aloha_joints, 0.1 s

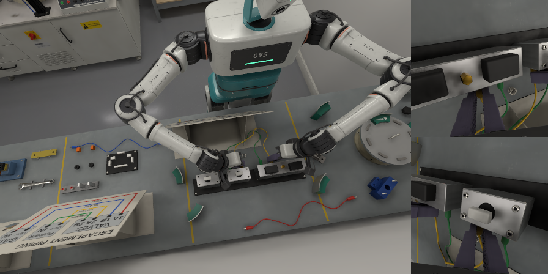R joints 90 47 -106 101 -64 54 -141, 433 -96 58, -10 53 -84, 1 -84 -54, 11. L joints 97 31 -111 98 -70 57 -122, 432 42 58, -10 -35 -93, 1 -94 35, 11. Torso joints 385. Base. Camera 624 -224 894, -38 -1 -93, 14 99 -6
[1.696, 0.542, -1.934, 1.715, -1.214, 0.992, -2.134, 0.09, 1.575, 0.821, -1.850, 1.758, -1.115, 0.946, -2.457, 0.09, 0.385, 0.000, 0.000, 0.000]

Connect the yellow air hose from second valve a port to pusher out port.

[1.693, 0.537, -1.930, 1.687, -1.228, 0.978, -2.143, 0.00, 1.571, 0.810, -1.845, 1.730, -1.125, 0.927, -2.461, 0.00, 0.385, 0.000, 0.000, 0.000]
